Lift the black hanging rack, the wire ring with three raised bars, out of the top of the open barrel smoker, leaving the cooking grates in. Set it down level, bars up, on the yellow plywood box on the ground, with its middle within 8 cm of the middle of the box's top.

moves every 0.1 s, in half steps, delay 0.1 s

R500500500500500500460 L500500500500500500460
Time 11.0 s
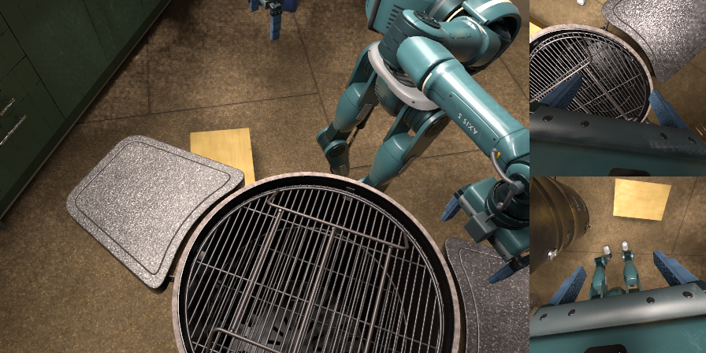C557 R504673475500600500458500591110e498630549 L588666322501600500541499409110e563618392

R498500496498500499460 L496502499499502502460
R499498489496500499460 L493506496497508503460
R500496476494500498460 L484514494492516506460
R497494461490500497460 L477520490488524511462
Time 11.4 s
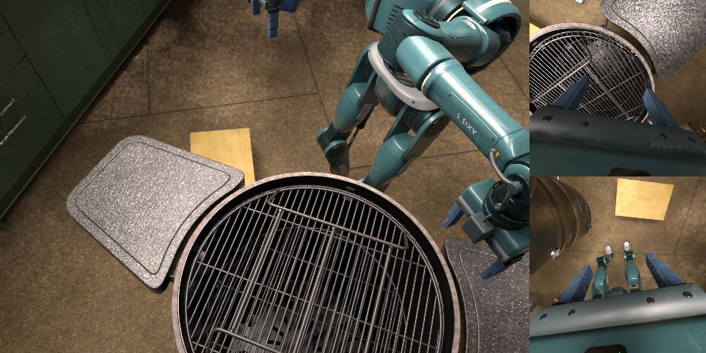C557 R504673472501600497458503591078e498630548 L586667321498600497535498406080e562618393

R494492445484500494467 L466526484484532515500
R494490437479500490500 L457532479480540520500
R493486428478500489500 L453536478478546523500
R491484424477502490500 L450538478476548524500
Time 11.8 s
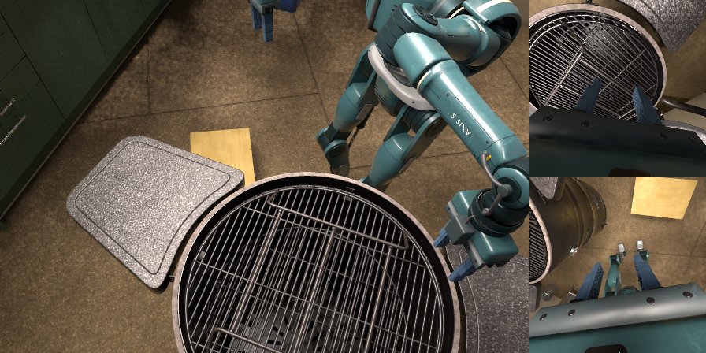C557 R502671458508598483459519589045e497632541 L577674317481597486507487401051e562617395

R493486423477502490500 L453536478476550522500
R491488424478500492500 L456532481476550522500
R492488430478500492500e499508467 L461528485477550520500
R495488438480500493500 L465522488477552517500
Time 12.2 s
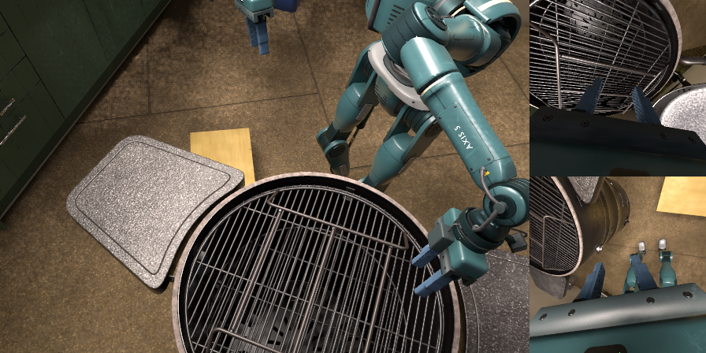C557 R501667442515593467462536585045e496634533 L567682313458589481474468409051e565616392

R494490445482500493500 L470514492478554516500
R495490451484502494500 L474508496478556513500
R495488451484502494500 L477506499480556511500
R495488451484500494500 L480504501480556511500
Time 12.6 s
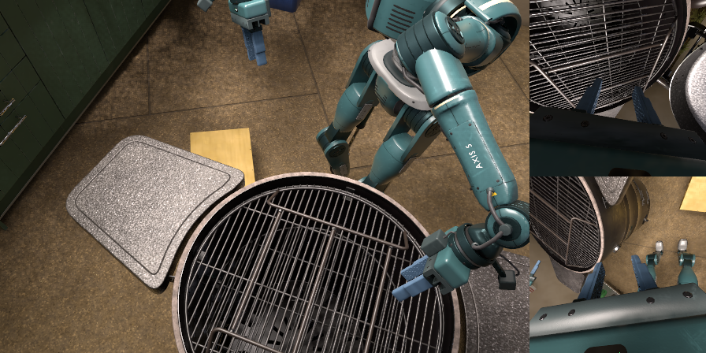C557 R500665430519587455465549580045e496637527 L561684312443581488444451434051e571616386

R495490451485500493500 L482502500480554511500
R495490451485500493500 L483502501480554511500
R495490454485500495500 L482504503480556511500
R495488454485500495500 L483504501478556510500
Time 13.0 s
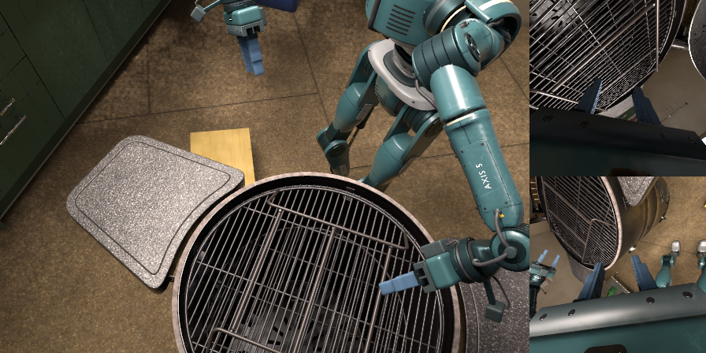C557 R499663419524581446467559574045e497639520 L557685312434575503428437471051e576618379

R495488454487502494500 L485506503478554510500
R494490455487502494500 L485504503481552510500
R494490461487500494500 L486502501484546510500
R496492468488500495500 L489502501485538508500
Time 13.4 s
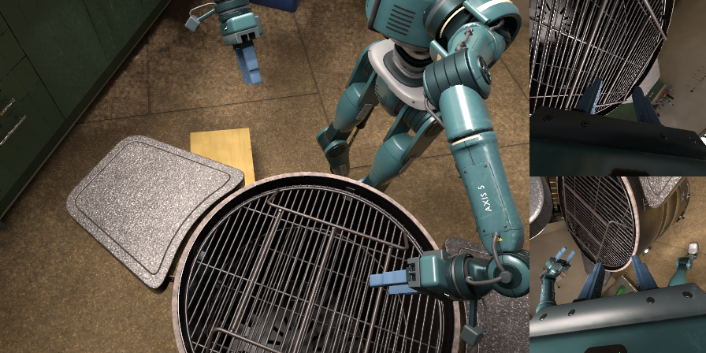C557 R497660409527574438470567568045e499642513 L553685313432571518429430510051e580624373

R498496477491500498500 L492502503489528506500
R499498486 L496502502495518503500
R498498493497500500500 L497502500496508502500
R501498496498500499500 L500500500499502502500
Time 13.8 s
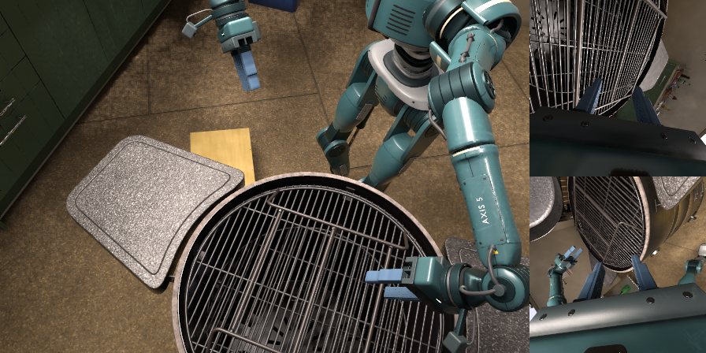C557 R497659406528571435471571565045e499643511 L552686313434571524434429525051e582626371

hold
L500500500
hold
L493506502
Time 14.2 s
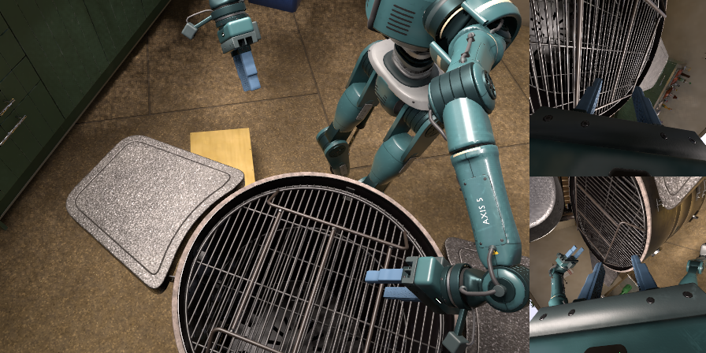C557 R497659406528571435471571565045e499643511 L552686313433570525434429525051e582626371

L482514506
L464532511
L446550517
L435558520
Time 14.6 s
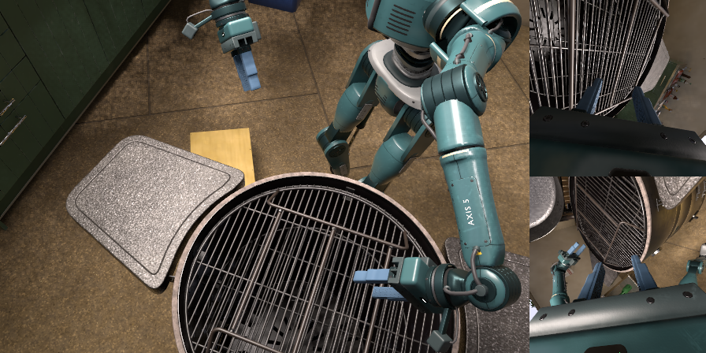C557 R497659406528571435471571565045e499643511 L545693315433570525434429525051e577630372

L431560522
L432558521
L439554519
L452546516
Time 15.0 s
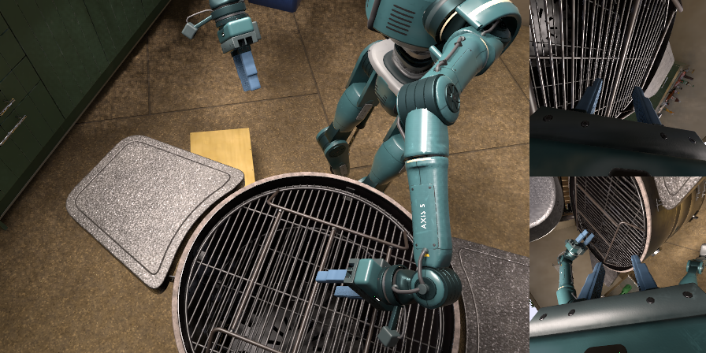C557 R497659406528571435471571565045e499643511 L530706320433570525434429525051e571637375

L466536515e477530512
L478526510
L485516505
R500500500 L493506502
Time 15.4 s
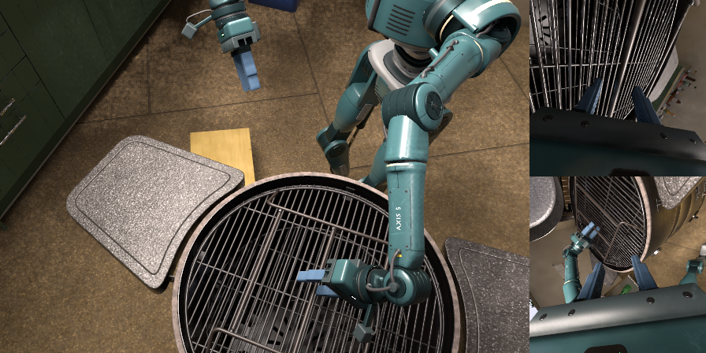C557 R497659406528571435471571565045e499643511 L524712322433570525434429525051e567642376

L499502502
hold
L500500500500500500460
L500500500500500500460
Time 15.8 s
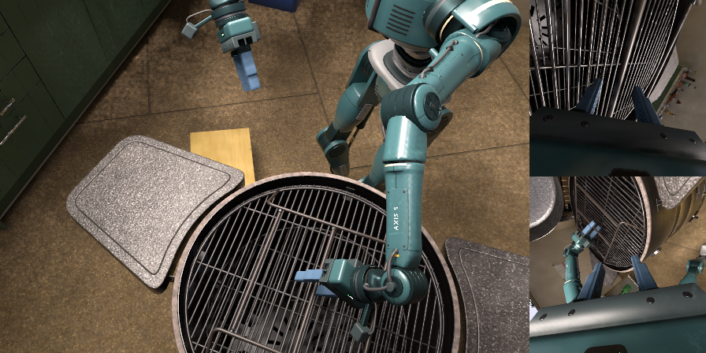C557 R497659406528571435471571565045e499643511 L524712322433570525434429525051e567642376

L500500500500500500460
hold
hold
L500500500500500500460
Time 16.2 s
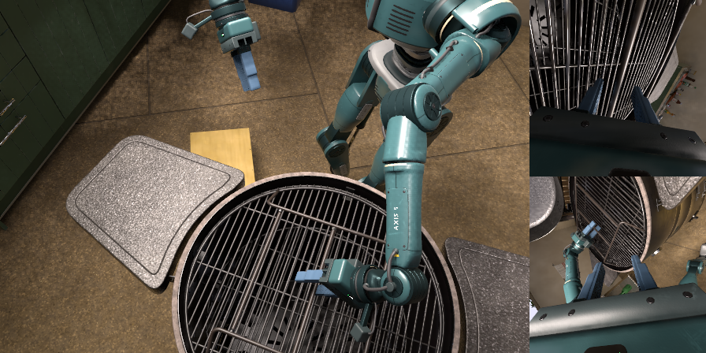C557 R497659406528571435471571565045e499643511 L524712322433570525434429525038e567642377

L500500500500500500462
hold
hold
hold
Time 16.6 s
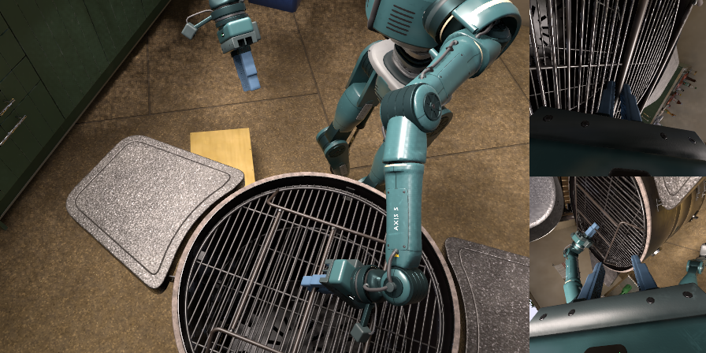C557 R497659405528571435471571565045e499643511 L524713322433570525434429525008e567642376

hold
L497494500
L499490502
L500480500
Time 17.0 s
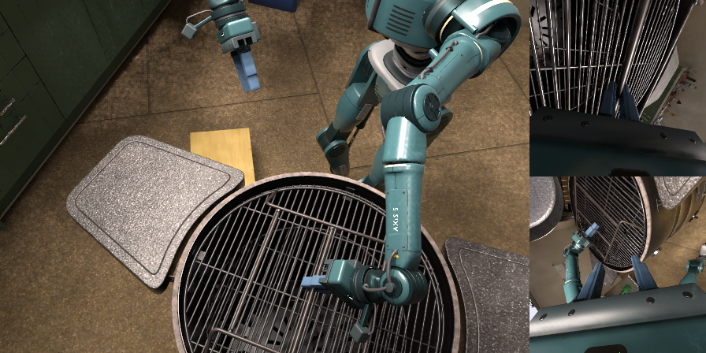C557 R497659405528571435471571565045e499643511 L524713322433570524434429525008e567642377

L502466501
L502450501
L503434500
L503428500
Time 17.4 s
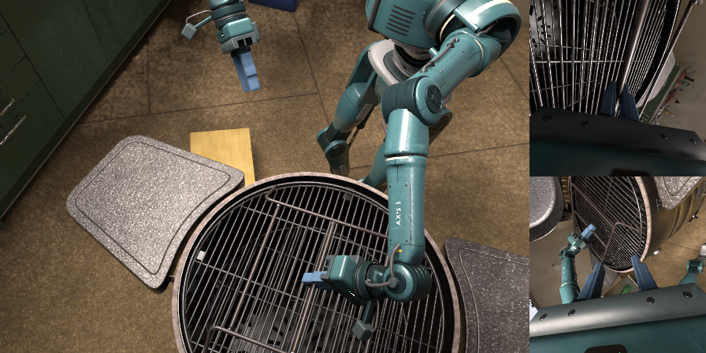C557 R497659405528571435471571565045e499643511 L524703322434570525434429524008e567637378

L502430501
L502444501
L502460501
L501476498
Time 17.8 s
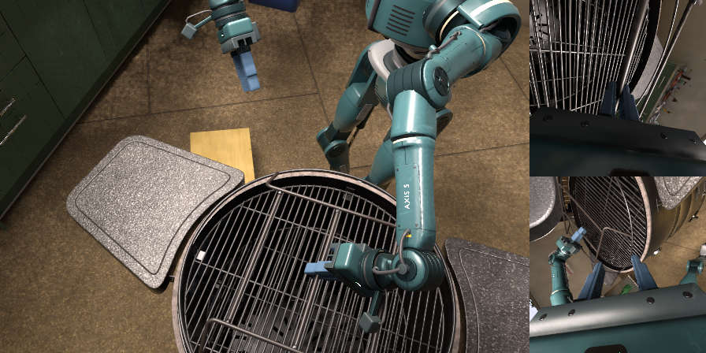C557 R497659405528571435471571565045e499643511 L524692322434571525434429524008e568630380

L500488500
hold
hold
hold
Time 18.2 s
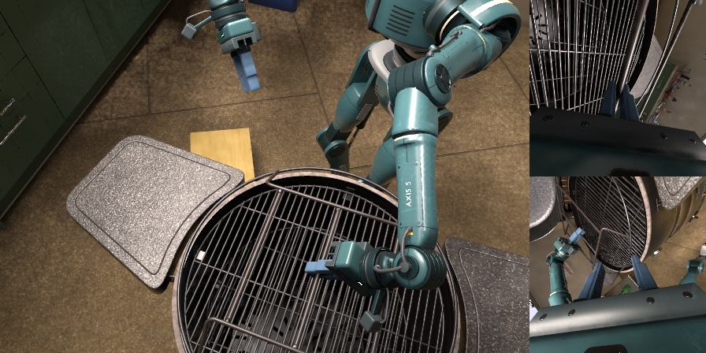C557 R497659405528571435471571565045e499643511 L524691322433570525434429524008e568630380

hold
hold
L503492503
hold
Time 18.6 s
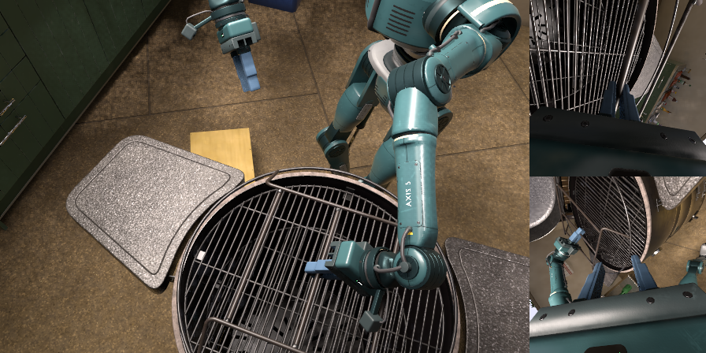C557 R497659405528571435471571565045e499643511 L524691322433570525434429524008e568630380

hold
hold
L499492507499502502500
L497492513499504502500
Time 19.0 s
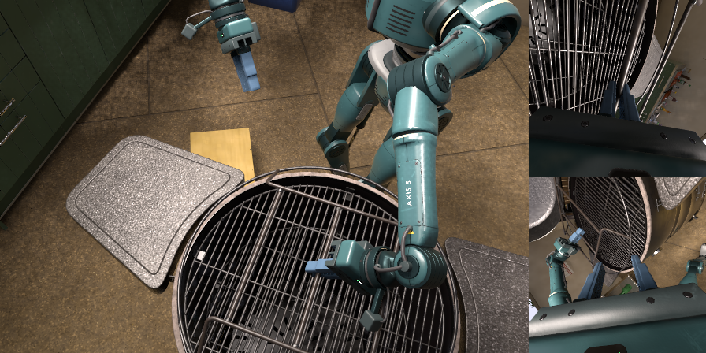C557 R497660405528571435471571565045e499643511 L524691323433570525434429525008e567630380

L496490523500508500500
L495490533500510500500
L493490542500512500500
L491490553500516500500
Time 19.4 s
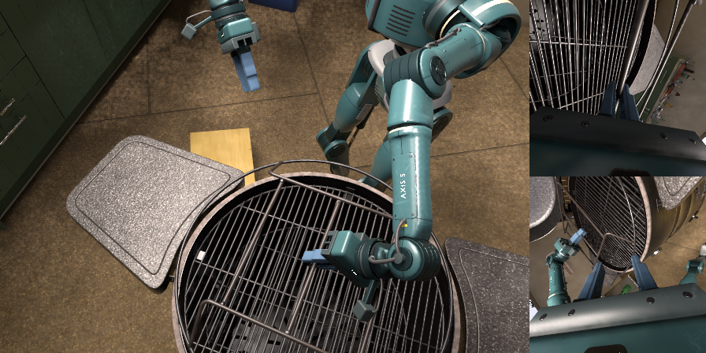C557 R497659405528571435471571565045e499643511 L522690329435570530436429530008e565627384

L489488565500522500500
L486486575500524500500
L484484583500526500500
L481482589500530500500
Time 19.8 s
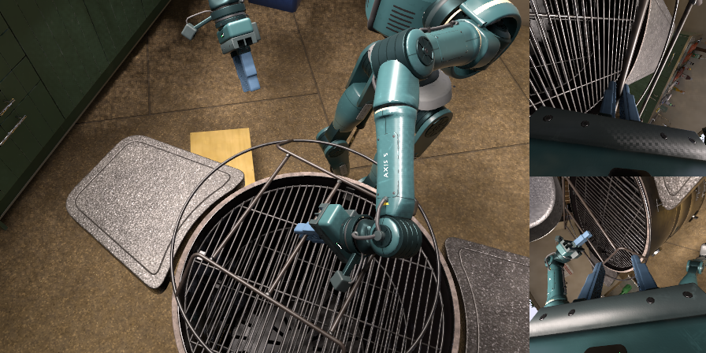C557 R497659405528571435471571565045e499643511 L519689345442571541443429541008e560623393

L477480597500532500500
L478482600500532500500
L478482600500532500500
L479482595500530500500
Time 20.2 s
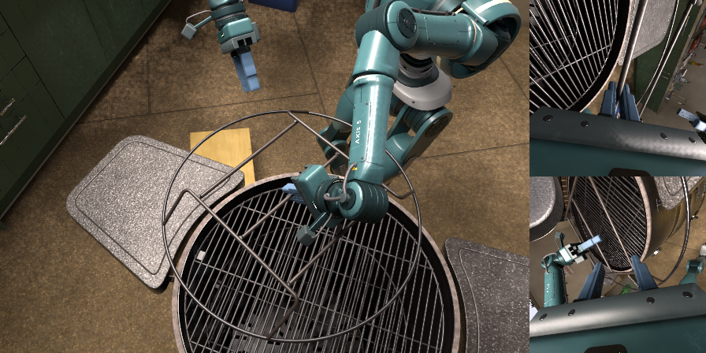C557 R497659405528571435471571565045e499643511 L513686367454571554454429554008e554620406

L481486587502528501500
L486486578502524501500
L489488565500520500500
L491490556500518500500
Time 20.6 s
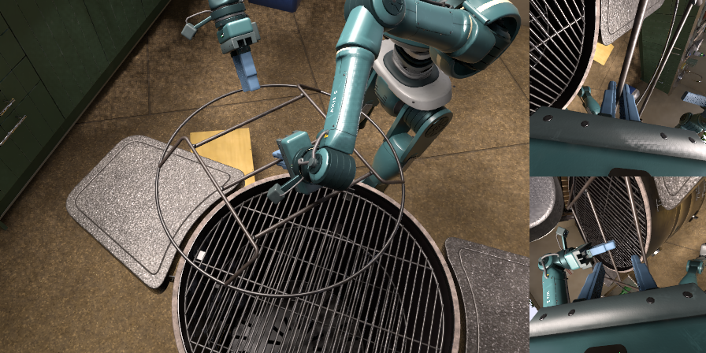C557 R497659405528571435471571565045e499643511 L510684385465571562466429562008e551618417

L492490546502514501500e499492526
L494488534502510501500e501492517
L497490521500508500500e501494514
L501492514e501496508
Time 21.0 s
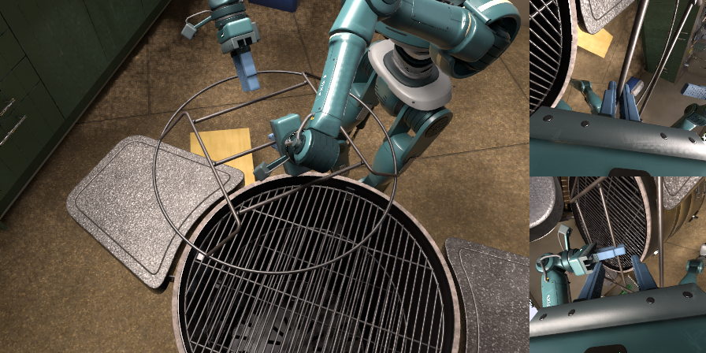C557 R497659406528571435471571565045e499643511 L508683393471570565471429564008e551617422

Le502496504
hold
R502498501
hold
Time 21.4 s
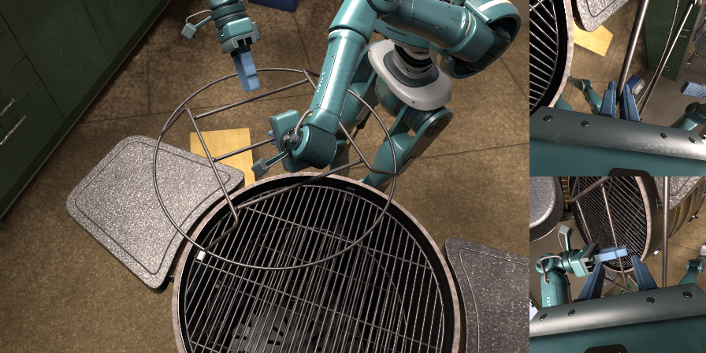C557 R497659406528571435471571565045e499643511 L508683394471570565471429564008e551617423

hold
hold
hold
R503498503
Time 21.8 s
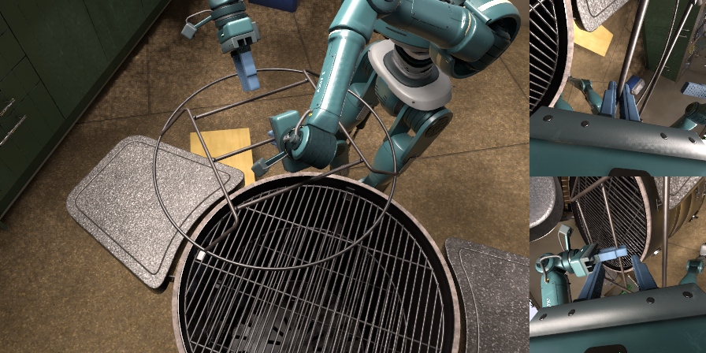C557 R497659406528571435471571565045e499643511 L508683394471570565471429564008e551617423

hold
hold
hold
R501508493
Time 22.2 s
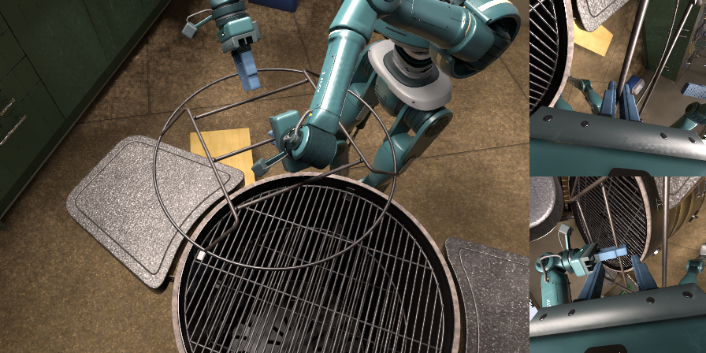C557 R497659406528571435471571565045e499643511 L508683394471570565471429564008e551617423

R504520483
R512538465
R512550452
R514556446
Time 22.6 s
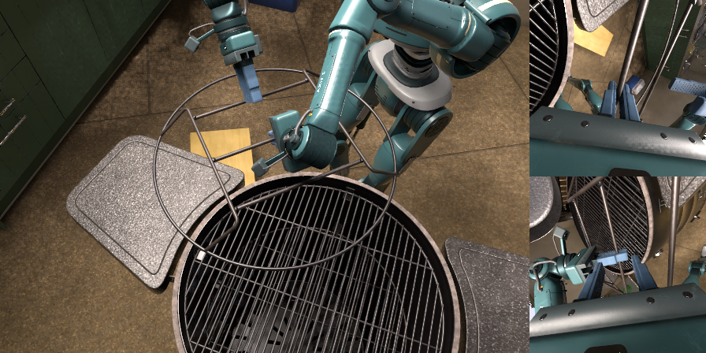C557 R499667399529571435471571565045e501646505 L508683394471570565471429564008e551617423

R514556446
R516550453
R515540461
R516532472
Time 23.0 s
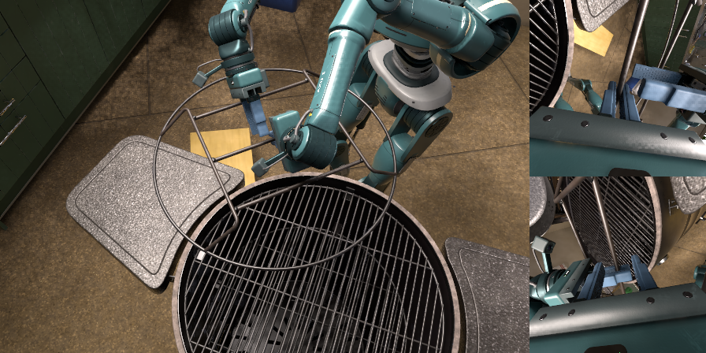C557 R502678388529571435471571565045e507651495 L508683394471570565471429564008e551617423

R517524480
R513516488
R509510492
R505504497
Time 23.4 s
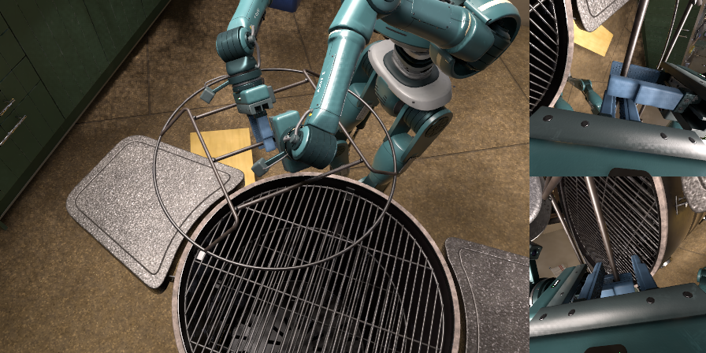C557 R505683384529571435471571565045e509653492 L508683394471570565471429564008e551617423

hold
hold
R499498502500500500460
R499498502500500500460
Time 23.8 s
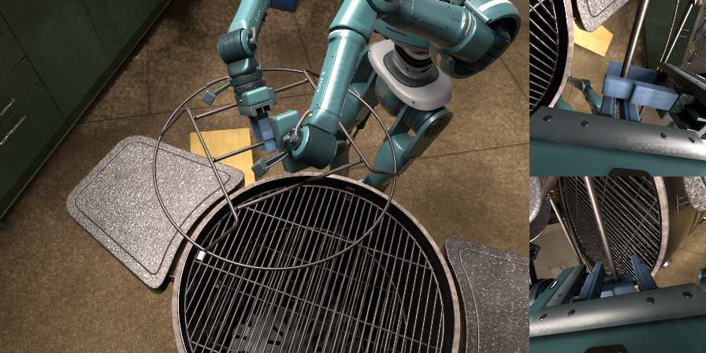C557 R505683384528571435471571565044e509653492 L508683394471570565471429564008e551617423

R502498501500500500460
R502498501499500502465
hold
hold
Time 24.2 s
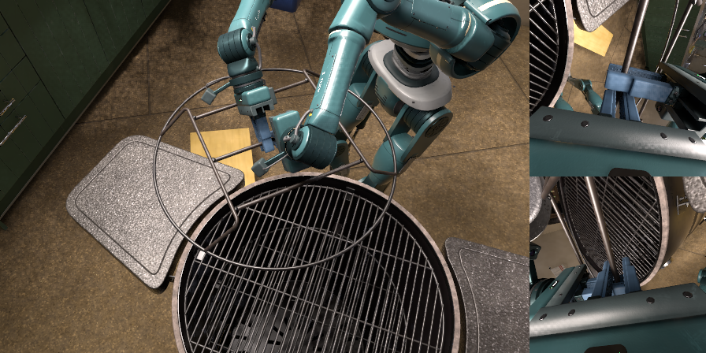C557 R505682384528570435471571564009e509653492 L508683394472570565472429564008e551617423

L501492496499500502500
L503492497
hold
hold
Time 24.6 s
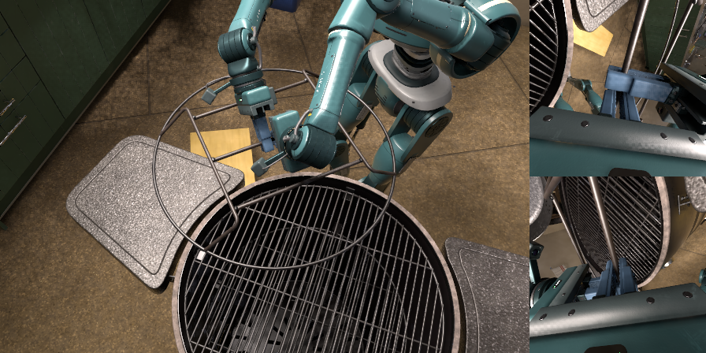C557 R505682384528570435472571564008e509653492 L508683394471570565472429565008e551617423

L501496498500500500532
hold
R502496501500500500500
hold
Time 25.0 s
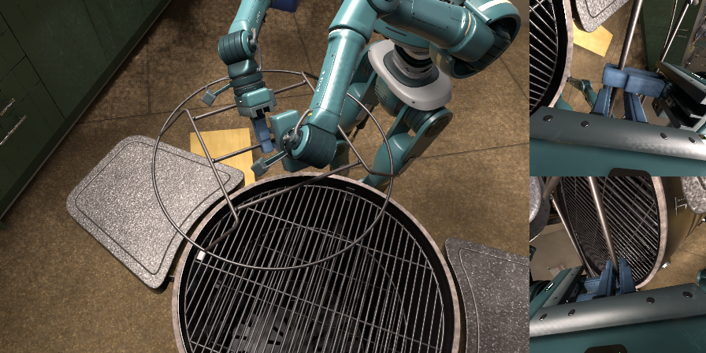C557 R505684384528571435471570565008e509654492 L508682394471570565472429564031e551617423

hold
hold
L503500500
L504494495
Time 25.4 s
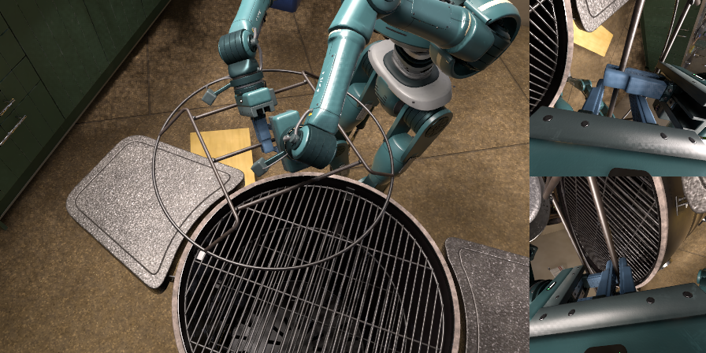C557 R505683384528571435471570565008e509653492 L508683394471570565472429564040e551617423

L508486488
L510480482
R498496506 L514472478
R494498513500502497500 L514464475
